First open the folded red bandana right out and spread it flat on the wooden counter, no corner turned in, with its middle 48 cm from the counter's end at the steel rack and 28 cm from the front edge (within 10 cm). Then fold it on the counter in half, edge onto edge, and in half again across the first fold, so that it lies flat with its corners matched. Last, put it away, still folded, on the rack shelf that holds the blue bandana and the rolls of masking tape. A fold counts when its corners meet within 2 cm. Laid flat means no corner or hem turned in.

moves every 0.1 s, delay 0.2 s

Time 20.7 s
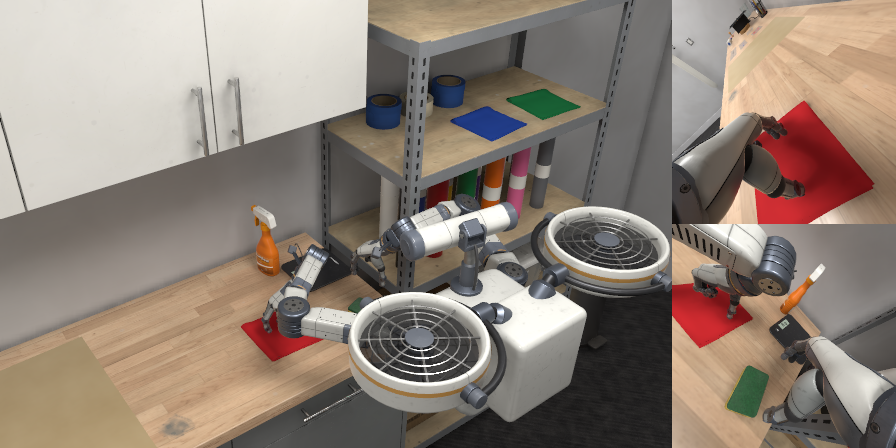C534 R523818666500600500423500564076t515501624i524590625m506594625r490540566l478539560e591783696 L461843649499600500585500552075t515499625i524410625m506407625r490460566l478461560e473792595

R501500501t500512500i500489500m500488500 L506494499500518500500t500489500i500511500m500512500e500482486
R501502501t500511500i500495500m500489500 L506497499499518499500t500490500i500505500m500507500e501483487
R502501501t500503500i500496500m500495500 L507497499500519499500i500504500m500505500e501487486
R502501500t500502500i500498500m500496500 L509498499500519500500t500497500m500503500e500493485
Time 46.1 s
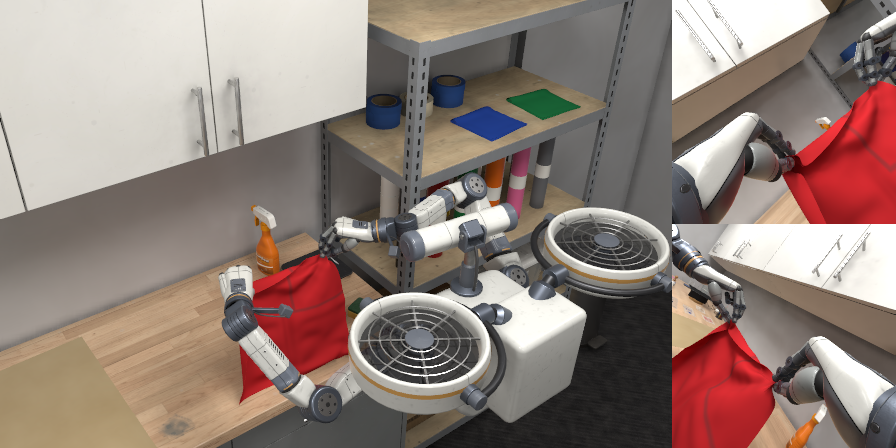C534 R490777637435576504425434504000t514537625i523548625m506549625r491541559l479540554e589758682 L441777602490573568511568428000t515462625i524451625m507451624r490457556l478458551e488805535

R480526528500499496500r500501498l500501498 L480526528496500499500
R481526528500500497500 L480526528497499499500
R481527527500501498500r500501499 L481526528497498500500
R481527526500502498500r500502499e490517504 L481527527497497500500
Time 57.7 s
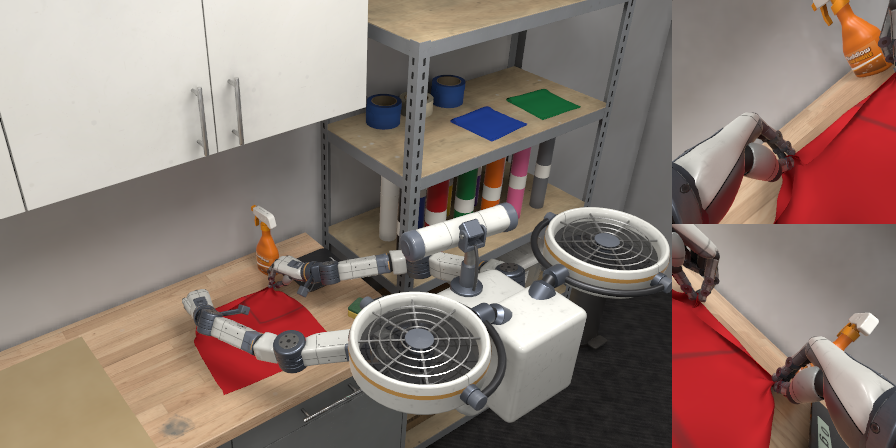C534 R451845692452583528428444541000t514538625i524547625m506549625r490543556l478542551e559810672 L402845657481587546534550420000t515462625i524451625m507451624r490457556l478458551e472810579

L500500500e502509502
Le503509502
hold
Le502508504
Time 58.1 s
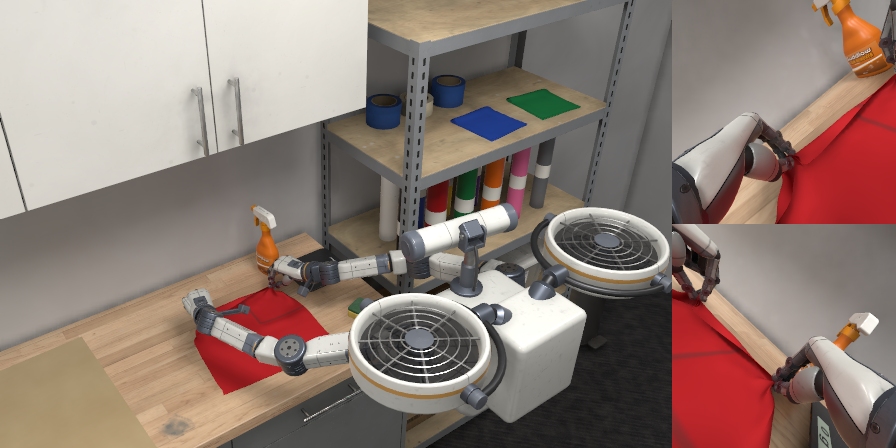C534 R451845692452583528428444541000t514538625i524547625m506549625r490543556l478542551e559810672 L402845657481587546534550420000t515462625i524451625m507451624r490457556l478458551e473814580

L499499500e504511506
L499500500500499500500e503510505
L499500501500497500500e503506499
L499500502500494501500e502505493
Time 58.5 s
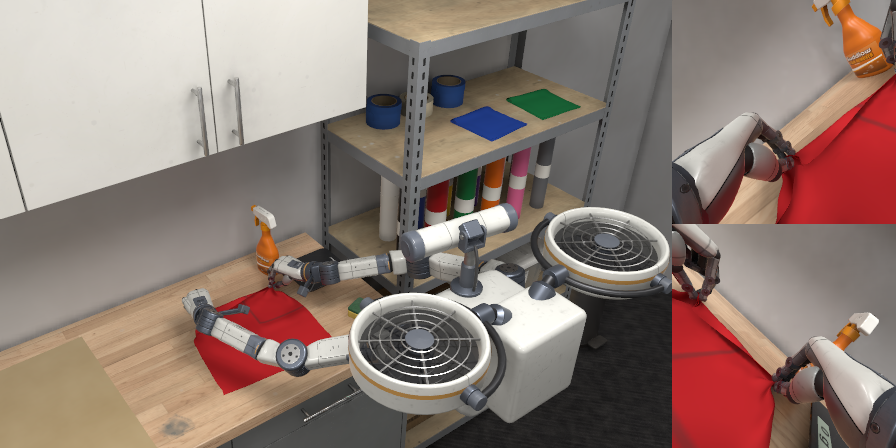C534 R451845692452583528428444541000t514538625i524547625m506549625r490543556l478542551e559810672 L401845657481587546535550420000t515462625i524451625m507451624r490457556l478458551e474818582

L498500503500489501500
L498500505501485501500
L498500506501483501500
L499500506501483500500
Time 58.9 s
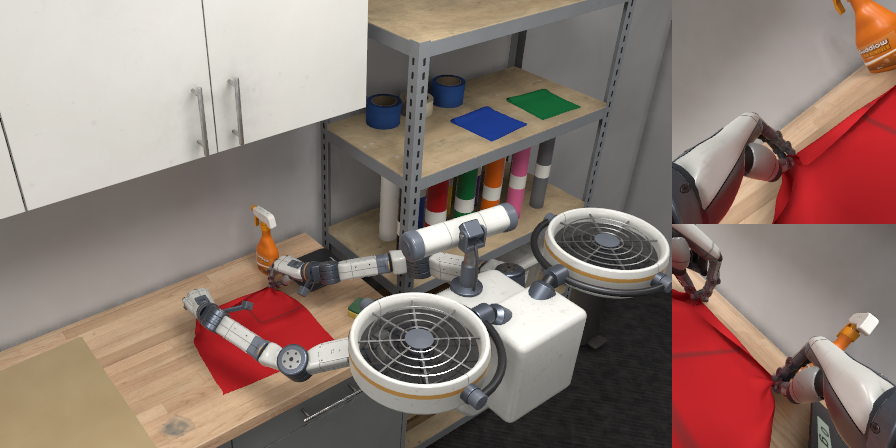C534 R451845692452583528428444541000t514538625i524547625m506549625r490543556l478542551e559810672 L400845658473586543546550427000t515462625i524451625m507451624r490457556l478458551e474820578

L499499506502484500500
L498499506502484501500
L498500507501483501500
L496500506501483501500
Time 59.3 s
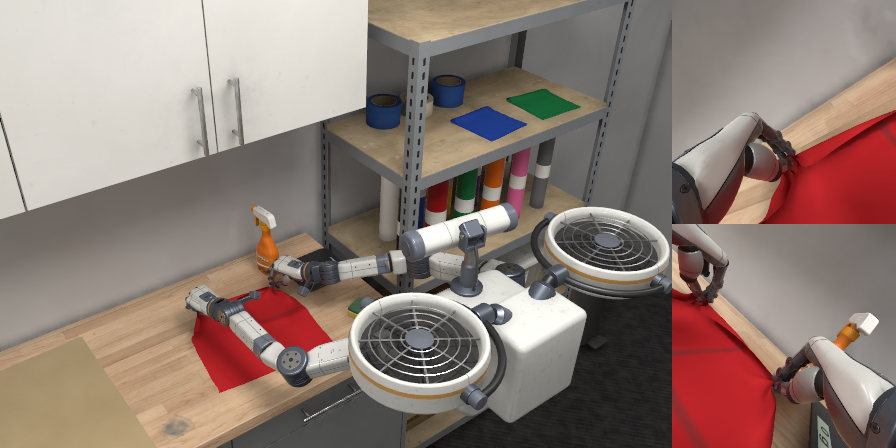C534 R451845692452583528428444541000t514538625i524547625m506549625r490543556l478542551e559810672 L399845661462585536561552441000t515462625i524451625m507451624r490457556l478458551e475820577

L496500505501485501500
L497499503501489501500
L498499501501494501500
L499500500
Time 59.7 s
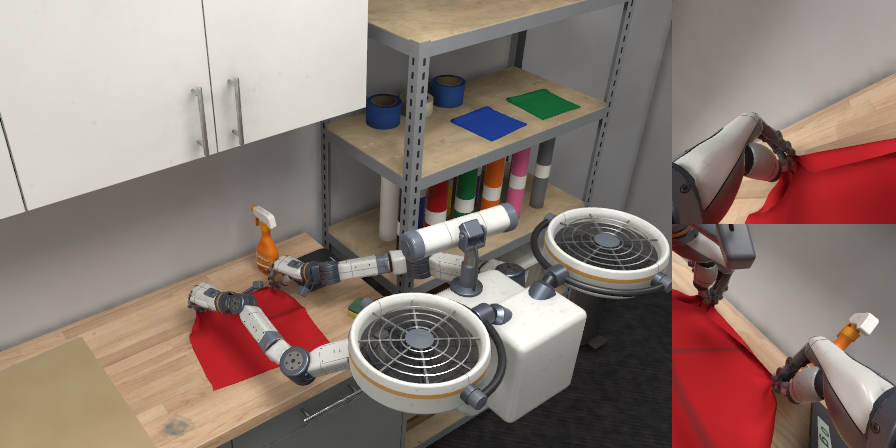C534 R451845692452583528428444541000t514538625i524547625m506549625r490543556l478542551e559810672 L398844663454584529571554456000t515462625i524451625m507451624r490457556l478458551e476825583

L500501500500499500500
hold
R500500501
hold
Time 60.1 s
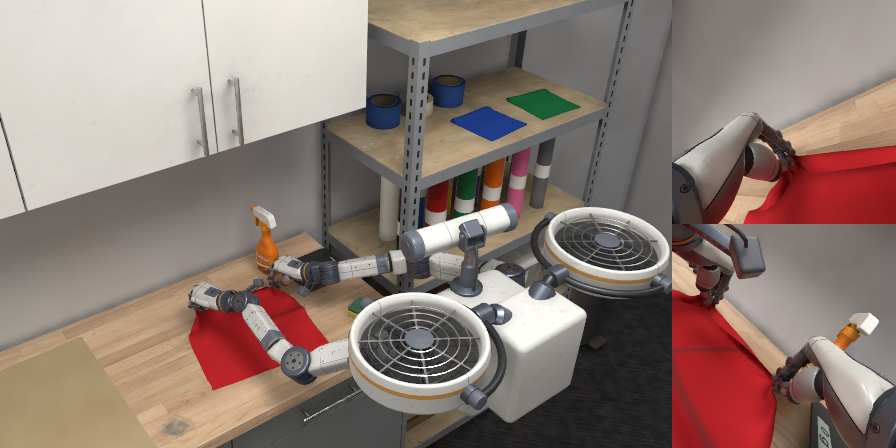C534 R451845692452583528428444541000t514538625i524547625m506549625r490543556l478542551e559810672 L398844663453584528572554458000t515462625i524451625m507451624r490457556l478458551e477826583

hold
R500500500500501500500t503521492i497494497m499493495r500500501l500499501 L499500499t502482493i498507497m499505497r500500501l500501501
R500500501t502506497i501508502m500505499r500498504l501498502 L498500499t501495497i500494500m500494500r500500503l501502503
Rt501489499i501520501m500517500r500498507l501499505 L497500500t500511500i501483501m500485501r500501505l501502506
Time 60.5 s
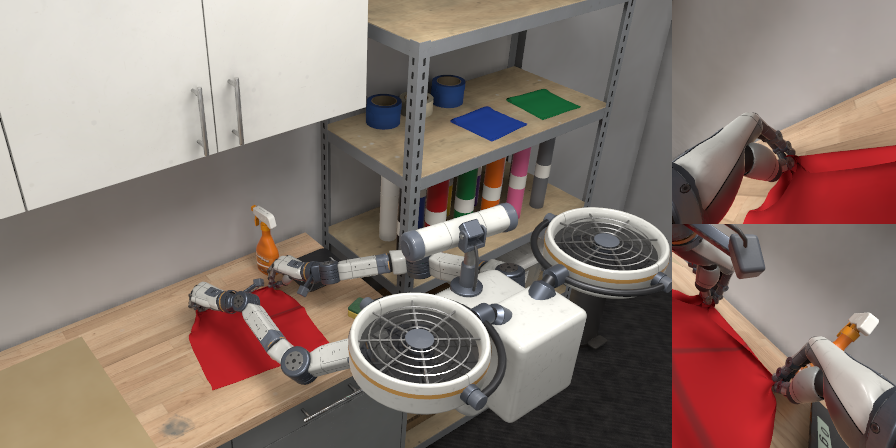C534 R451845692452583528428444541000t514538625i524547625m506549625r490543556l478542551e559810672 L398844663454584528572554458000t515462625i524451625m507451624r490457556l478458551e477826583

R501500501500501500500t502484499i502524501m500521500r500498508l501498505 L497500500t500517501i500481501m500482501r500502505l501502507
R502500502500502500500t501481500i500520499m500519500 L496500500t500519501i499485500m500482501r500501504
R502500503500502500500t500490500m500510500r500499503l500500502 L494500500500499501500t500510500i499490499
R503500506500503500500r500500502l500500502 L490500500500498501500i500495499r500500502l500500502
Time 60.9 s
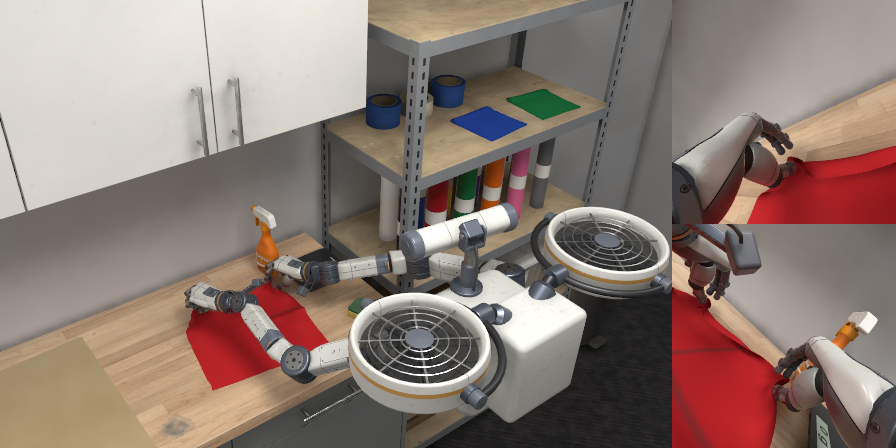C534 R451845693452583529429444542029t515524624i525568626m506569625r490541564l479539556e559810672 L396844663453584528572554458028t515476625i524432626m506433625r490459562l479461558e477825584

R504500508500505500500 L486500499r500500502
R506499509500506500500r500500501l500500502 L482499499501498501500r500500502
R506499510500507500500l500500501 L480498498501497501500
R506497511500507500500 L479497498501497501500r500501501
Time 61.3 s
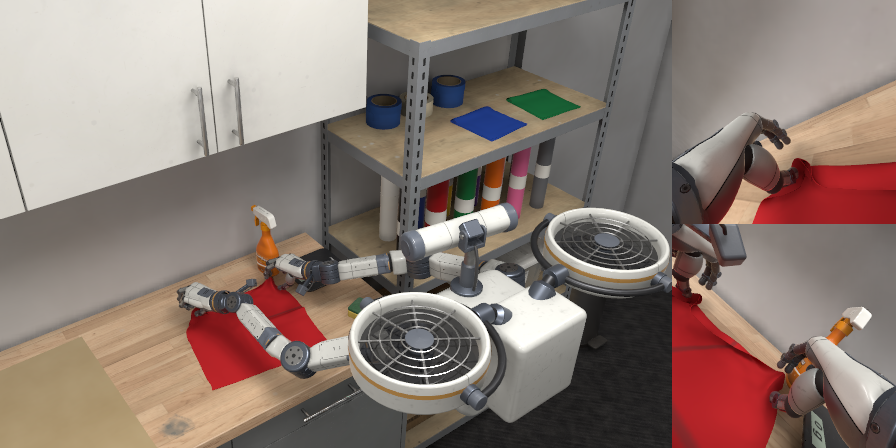C534 R453845696454583532431444547037t515521624i524572625m506573625r490541566l478539558e559810672 L390844662452583527573555460037t515479624i524427625m506427625r490458564l478461560e476823589

R506494510500506500500 L479494498501498501500
R505485508500505500500 L484485499500498501500r500501501
R504476504500504500500 L492476499
R506471494 L504470498500499501500
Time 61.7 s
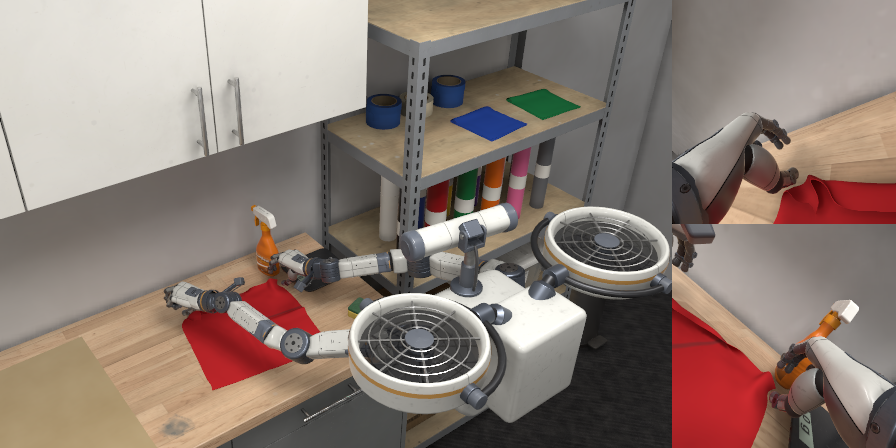C534 R455842701457583536436444553037t515521624i524572625m506573625r490540566l478540559e560809673 L382841661450582526574557463037t515479624i524427625m506427625r490459565l478461560e476818596

R509471485e506484511 L514470495
R513475478497501497500e505483509 L523476495499502499500
R516478474494503494500 L530483495498504497500
R518482469492505491500 L536491495498505496500
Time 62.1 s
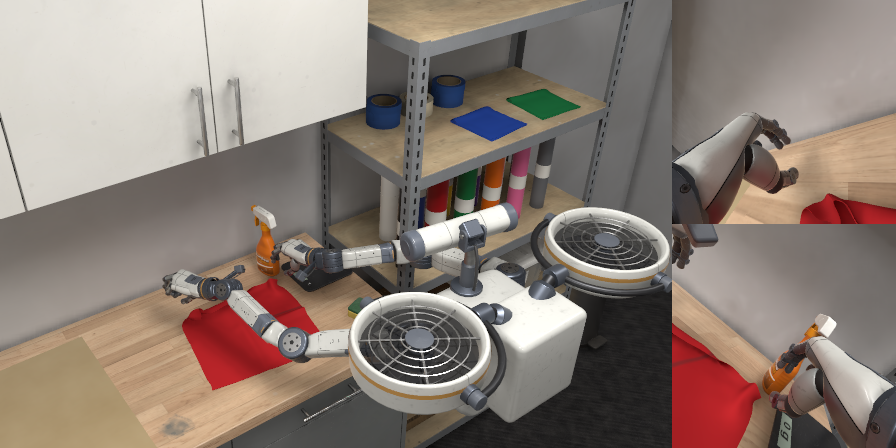C534 R459830695459584536437446556037t515521624i524572625m506573625r490540566l478540559e562802677 L387829660450582526573557462037t515479624i524427625m506427625r490460566l478461560e474817589

R519485468491506489500 L538496496498506495500
R517489472491505491500e496475494 L532499497498506496500
R513493480493504493500 L523499498498504497500e499497485
R507496490 L513500500e499495491
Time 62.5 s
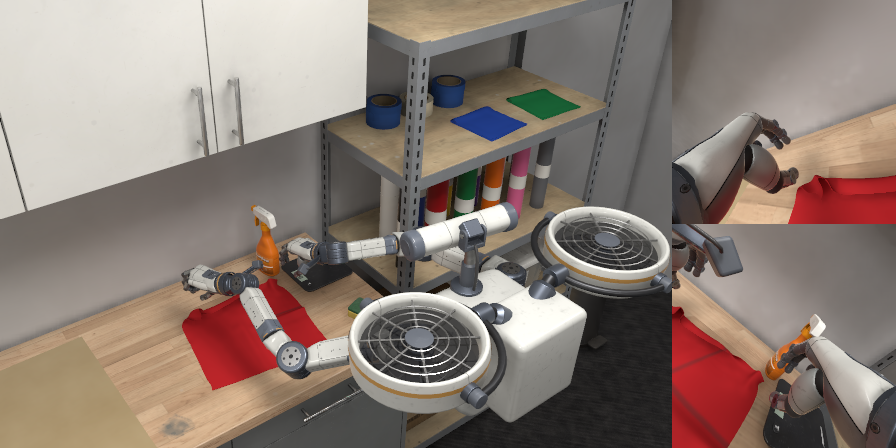C534 R468823682473592527435461566037t515521624i524572625m506573625r490540566l478540559e561794676 L402826658456585527573552455037t515479624i524427625m506427625r490460566l478461560e474818578

L504500500500501499500e499497498
L501501500500501499500
hold
hold
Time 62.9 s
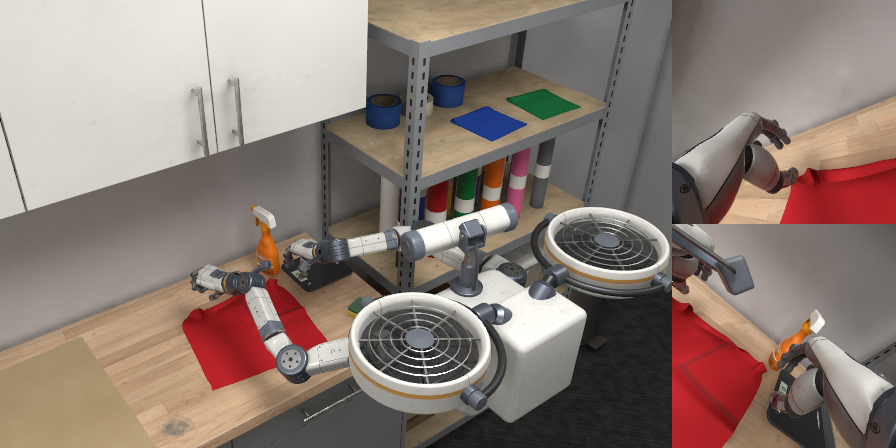C534 R469822680476594525436465568037t515521624i524572625m506573625r490540566l478540559e561792675 L405826658458587527573550453037t515479624i524427625m506427625r490460566l478461560e474817576

L502506500501497502500
L506514500502494505500
L508523501504491507500
L507529502505490509500
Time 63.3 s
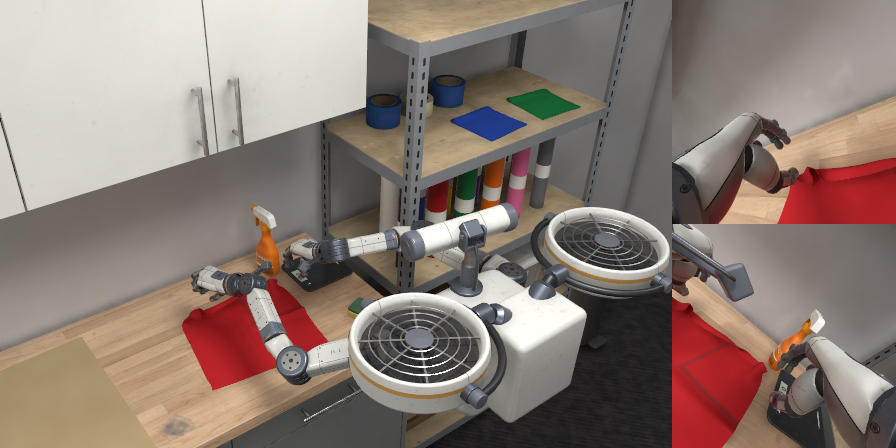C534 R469822680477594525436466568037t515521624i524572625m506573625r490540566l478540559e561792675 L406829658454585527573553457037t515479624i524427625m506427625r490460566l478461560e475819575

L500534504504493506500
L489533507
L478520509
L473506511
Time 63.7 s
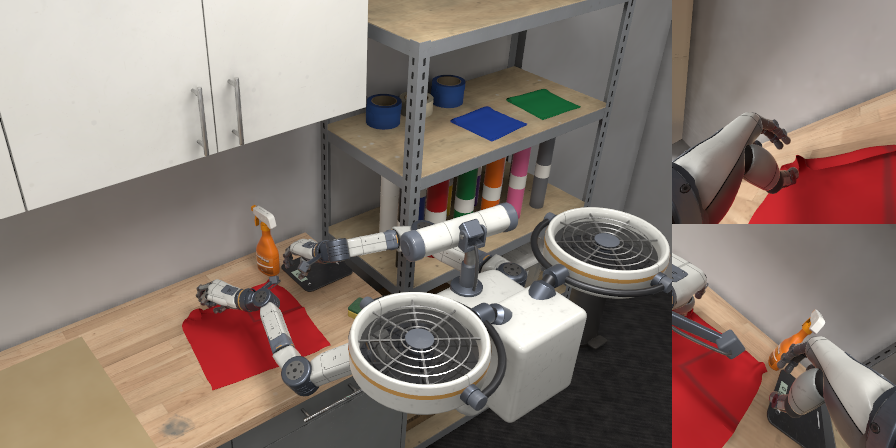C534 R469822680477594525436466568037t515521624i524572625m506573625r490540566l478540559e561792675 L405842660445579526572561467037t515479624i524427625m506427625r490460566l478461560e478828577

L471500511
L471499511
L470499511500500501500
L471498511
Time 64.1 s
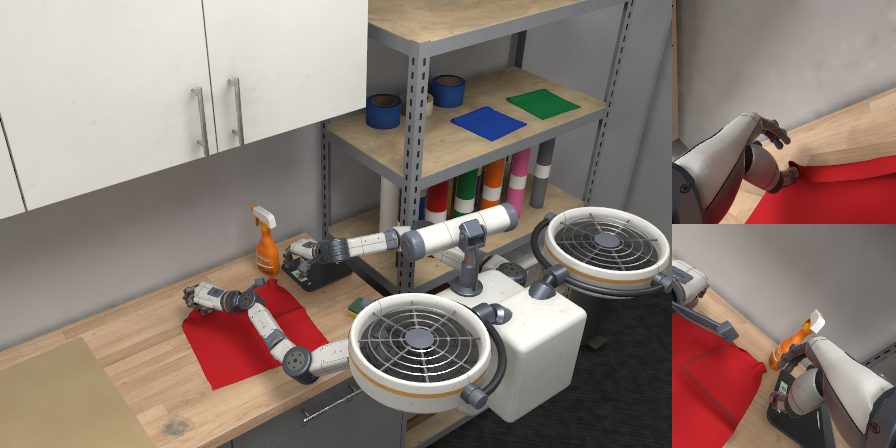C534 R469822680477594525436466568037t515521624i524572625m506573625r490540566l478540559e561792675 L393844664445579526572561467037t515479624i524427625m506427625r490460566l478461560e478826589

L475495510
L479491508
L489481504
L499472499
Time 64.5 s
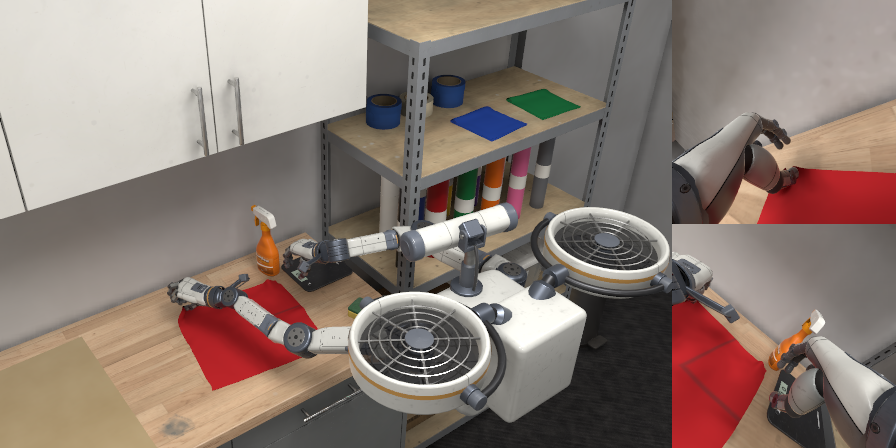C534 R469822680477594525436466568037t515521624i524572625m506573625r490540566l478540559e561792675 L382843669445579526572561467037t515479624i524427625m506427625r490460566l478461560e478817604

L507470491499502498500
L514475484497505495500
L521483478496508493500e489498455
L526488473495510492500
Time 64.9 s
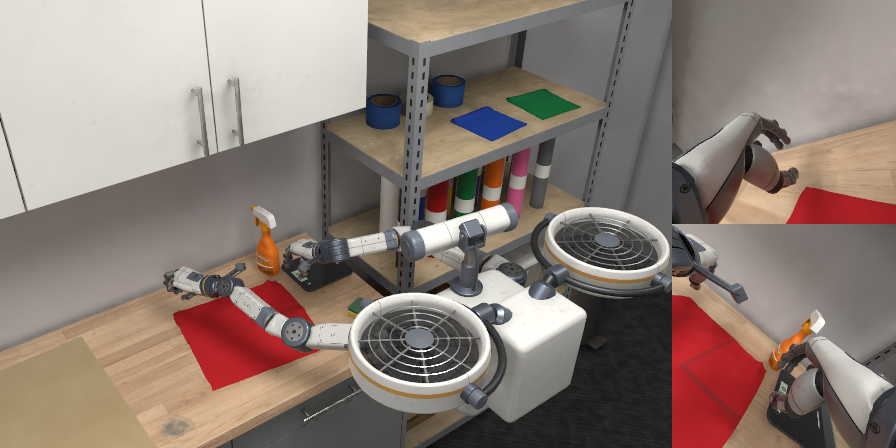C534 R469822680476594525436466568037t515521624i524572625m506573625r490540566l478540559e561792675 L385831665448581526573558463037t515479624i524427625m506427625r490460566l478461560e475815596

L530491469493511490500
L532491468493512489500
L528492472494511490500
L521493478495508492500
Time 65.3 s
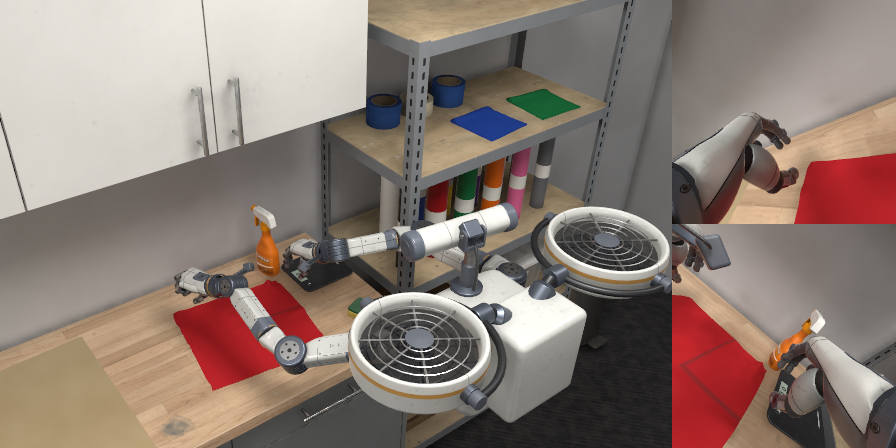C534 R469822680476594525436466568037t515521624i524572625m506573625r490540566l478540559e561792675 L398827653463589526573545448037t515479624i524427625m506427625r490460566l478461560e473813576

R500500500 L512496488497505495500
L505498495
hold
hold
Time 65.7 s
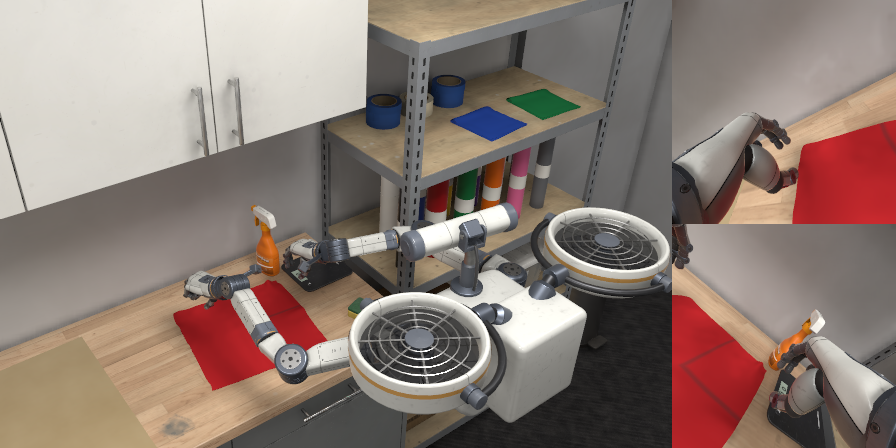C534 R469822680477594525436466568037t515521624i524572625m506573625r490540566l478540559e561792675 L404825647471593524571537440037t515479624i524427625m506427625r490460566l478461560e473810569

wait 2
R504503491498501499500 L503503490499502499500
R509506480496501499500e499496499 L507506478497504497500
R514510468494502498500e501493499 L510508464494507495500
R517513462493503498500e496497495 L513510456493509494500
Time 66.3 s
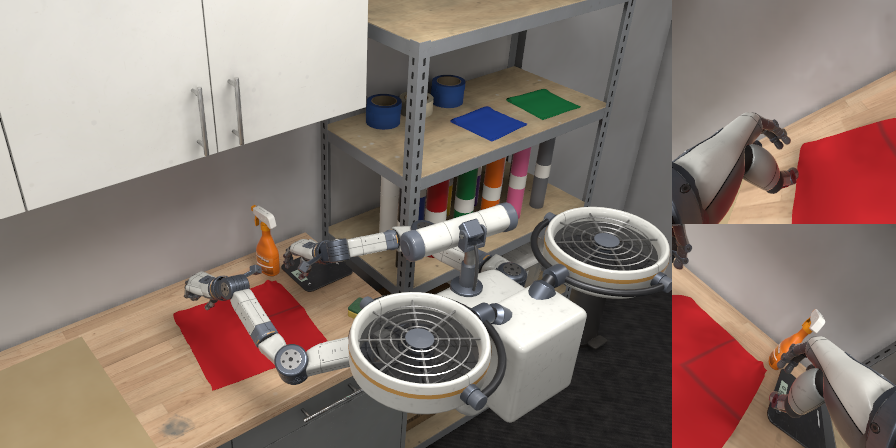C534 R471823677477595523436468569037t515521624i524572625m506573625r490540566l478540559e561791675 L405826644473593523571536439037t515479624i524427625m506427625r490460566l478461560e474809564

R519514457492503497500 L515512452492510494500
R519514456492503497500 L516513451492510493500
R519514458492503497500e494497491 L515512452492510493500
R519515456492503497500e493496489 L515512451492510493500
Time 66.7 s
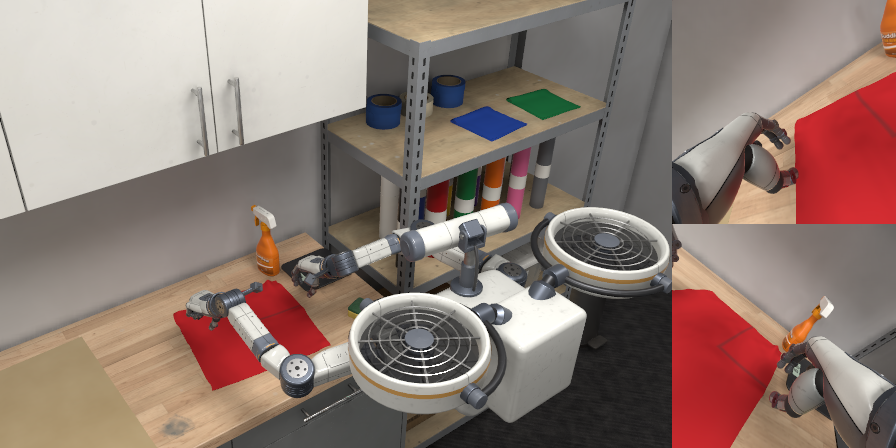C534 R478829660481597514438477575037t515521624i524572625m506573625r490540566l478540559e559792673 L411830625484597516564523427037t515479624i524427625m506427625r490460566l478461560e479801548

R519514457492503497500e493496488 L515512451492510493500
R518514459492503497500e493496487 L515512453492509493500
R515511467494503498500e494499489 L513510461493508494500
R511508476495502499500e495503492 L509506473496506496500
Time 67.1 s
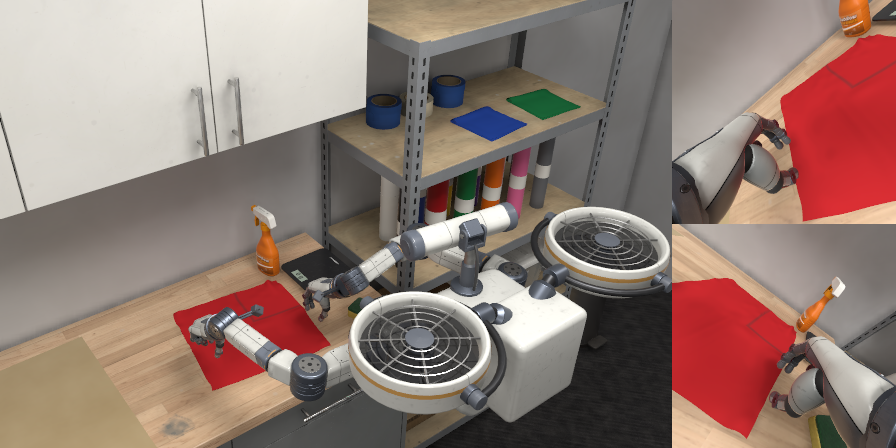C534 R487835641485599503441488580037t515521624i524572625m506573625r490540566l478540559e556790668 L418836603495600506554508416037t515479624i524427625m506427625r490460566l478461560e486790538

R506505487 L504504486
R502502496499500499500
R500500500 L500500500499500499500
hold
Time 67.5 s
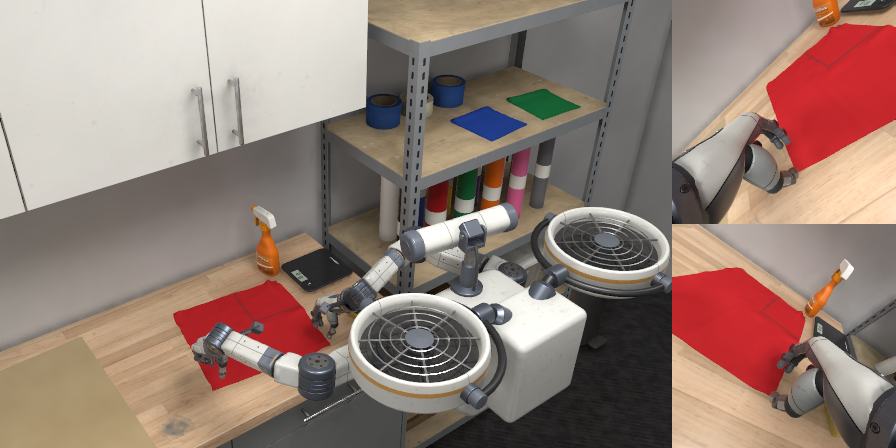C534 R491838632486599498443494582037t515521624i524572625m506573625r490540566l478540559e555791665 L422838593500600501548501412037t515479624i524427625m506427625r490460566l478461560e489787536

hold
R499506502 L499506501
R498512505500501500500 L499513502
R497520506 L498520503
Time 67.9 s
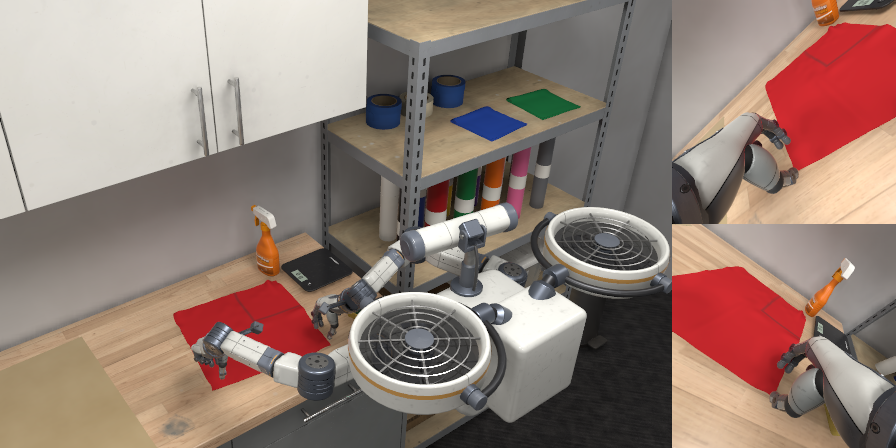C534 R491838632487599498443494582037t515521624i524572625m506573625r490540566l478540559e555791665 L422838593501600500548500412037t515479624i524427625m506427625r490460566l478461560e488788537

R497523505500501500500 L499523503
R499519503 L499519502
R500512500 L500512500
R500505500e499507499 L500505500
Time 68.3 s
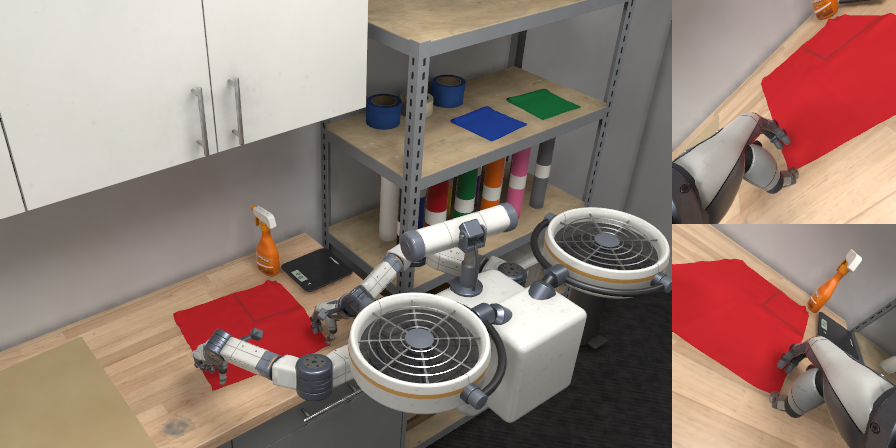C534 R490847634487599498444494583037t515521624i524572625m506573625r490540566l478540559e554796666 L422847594501600500548500412037t515479624i524427625m506427625r490460566l478461560e487790538

hold
L500500500
hold
Rt500498500i500502500m500502500 Lt500502500i500498500m500498500
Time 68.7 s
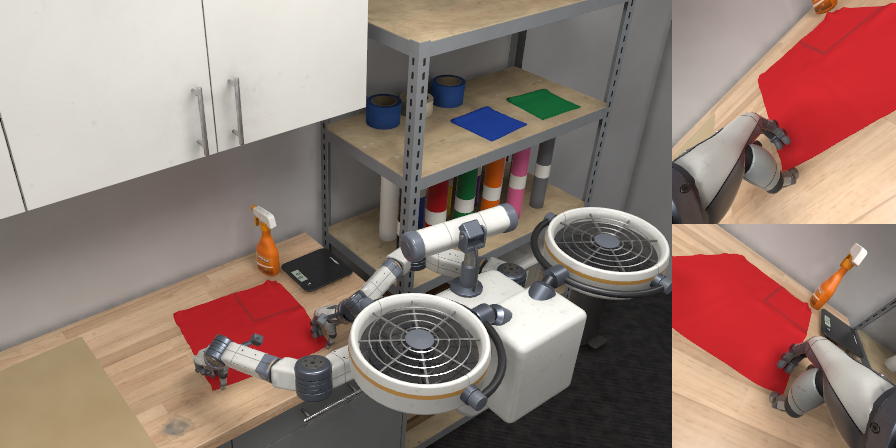C534 R490849634487599498444494582037t515521624i524572625m506573625r490540566l478540559e554798666 L421849594501600500548500412037t515479624i524427625m506427625r490460566l478461560e487790538

R500502500 L500501500
R500503500 L500502500t500502500
R500503500 L500503500
R499502500 L500503500
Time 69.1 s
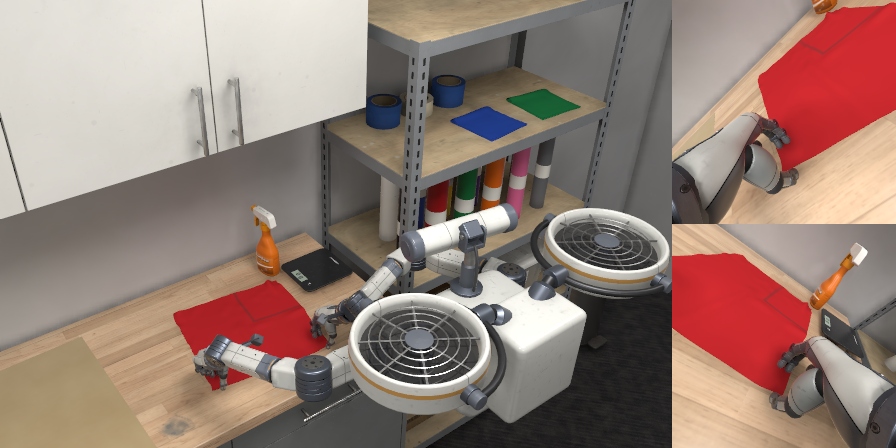C534 R490850634487599498444494582040t515519624i524574625m507575625r490540566l478540559e554798666 L421849594501600500548500412041t515481624i524425625m506425625r490460566l478461560e487790538

R499503500 L500503500
L500504500
L500504500
Rt501499501 L500504500
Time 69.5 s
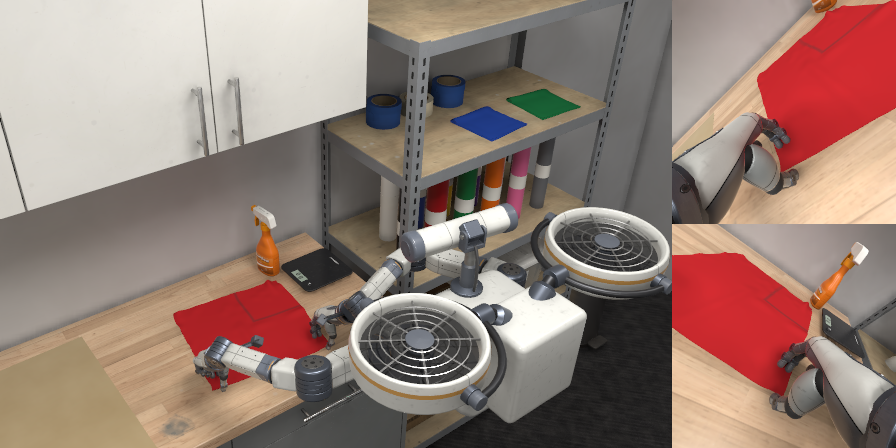C534 R490850634487599498444494582041t514519624i524574625m507575625r490540566l478540559e554798666 L421850594500600501548500412041t515481624i524425625m506425625r490460566l478461560e487791538

hold
Lm500499500
R500503500
hold
Rt501498500 Lm500499501
hold
Rt501504500i500495500m500495500 Lt500496501i500504501m500504501
Lt500496500i500504500
Ri500495500 Lt500495500i500505500m500505500
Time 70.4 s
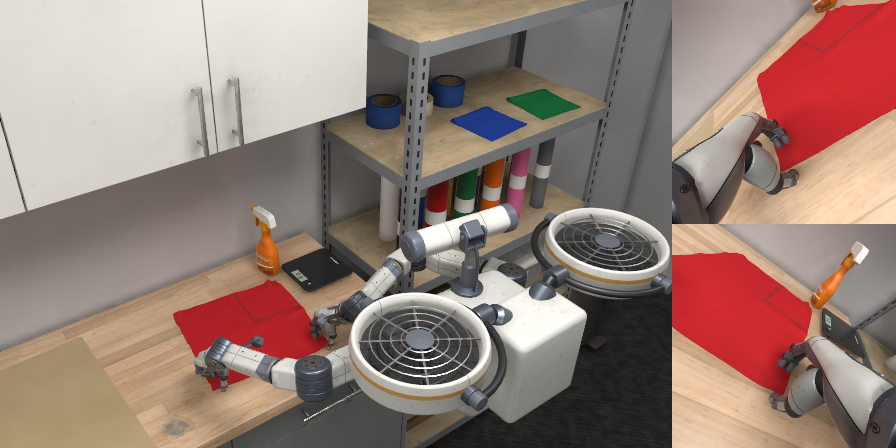C534 R490850634487599498444494582039t515520624i524574625m507574625r490540566l478540559e554798666 L421850594500600501548500413041t515481624i524426625m506426625r490460566l478461560e487791538

Rt500505500i500495500m500495500 Lt500494500i500506500m500505500
Rt500505500i500495500m500495500 Li500505500m500505500
Rt500506500i500495500 Lt500494500i500505500m500505500
Rt500506500i500494500m500495500 Lt500493500i500506500m500505500
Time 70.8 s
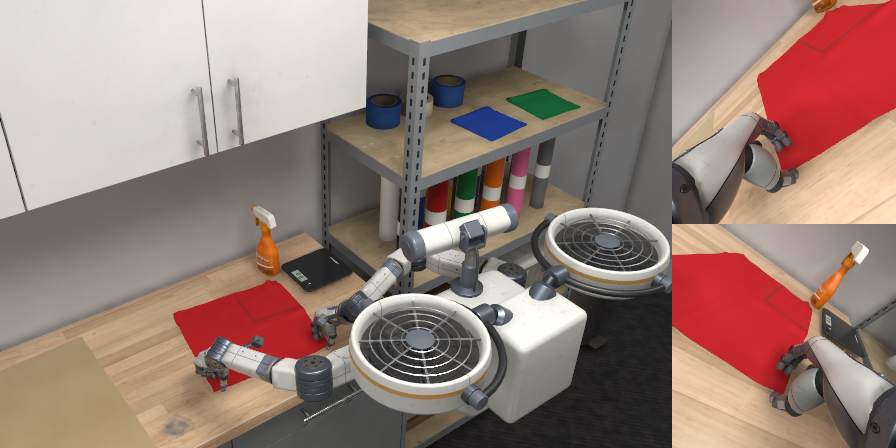C534 R490850634487599498444495582031t515521625i524567625m506567625r490540566l478540559e554798666 L422850594500600500548500413032t515479625i524433626m506432625r490460566l478461560e487791538

R499502502t501507499i500495500m500495500 L499504501500500500500t500492499i500506500m500505500
Rt501508499i500494500m500495500 Lt500491499i500506500m500505500
Rt500507500i500494500m500495500 Lt500491499i500506500m500505500
Rt500505500i500494500m500495500 L500503501i500506500m500505500
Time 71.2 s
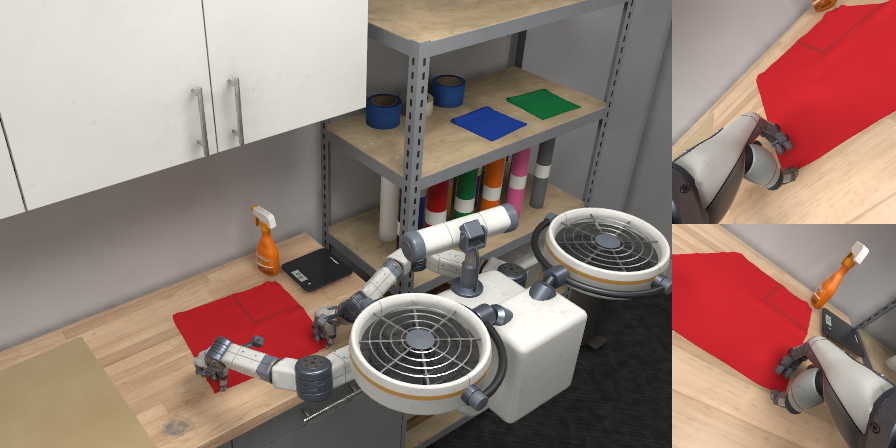C534 R490850634487599498444494582019t515527624i524560626m506561625r490540566l478540559e554798666 L421850594500600500549500413021t515475625i524439626m506438625r490460566l478461560e487791538

R499502500t500505500i499494500m500495500 Lt500495500i500506500m500505500
Rt500506500i499494500m500495500 Lt500495500i500507500m500505500
Rt500506499i500494499m500495500 Lt500495500i500507499m500505500
Rt500507500i500493499m500495500 L500504499t500494500i500508498m500505500
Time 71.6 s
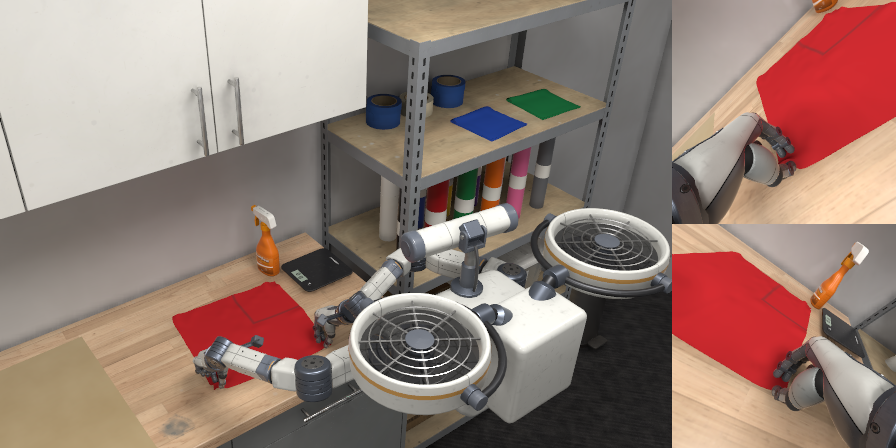C534 R490850634487599498444494582008t515532625i524553626m507556625r490540566l478540559e554798666 L421850595500600501549501413008t515468625i524446626m507444625r490460566l478461560e487791538

Rt500507500m500495500 Lt500494500m500505500
R500503501t500507499m500494500 L500504500t500493500m500506500
Rt500510499 Lt500492499
Rt501511497i500499500m499496498 Lt500490499
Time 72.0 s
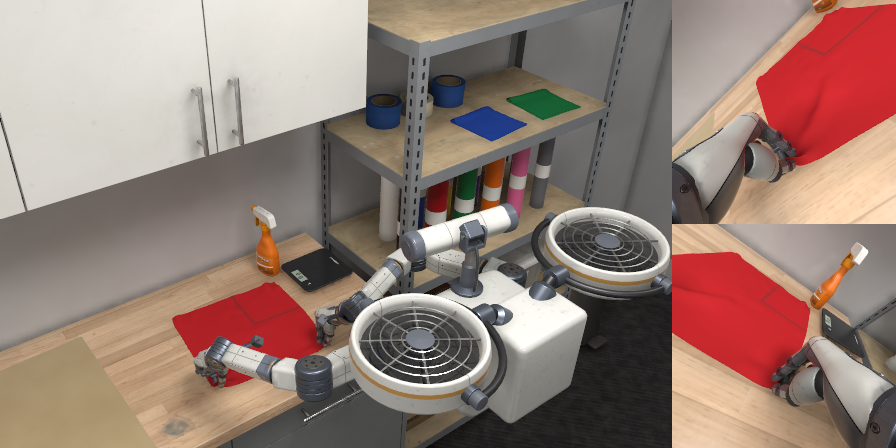C534 R490850634486599498444494582000t515534626i523546624m507552626r490540566l478540559e554798666 L422850594500600501549500413000t515464626i525451625m507450626r490460566l478461560e487791538

Rt502522492i498494497m498492495r500500498l501500499 Lt500491499i499500500
R500503500t504531486i496489494m498488492r500500497l501500497 L500504500t501482494i497506498m499507496r500500499l501500498
Rt505531485i495487494m499487492 Lt502471488i495512495m498513493r500500497l501500497
Rr500500497 Lt504464483i494516493m497517490
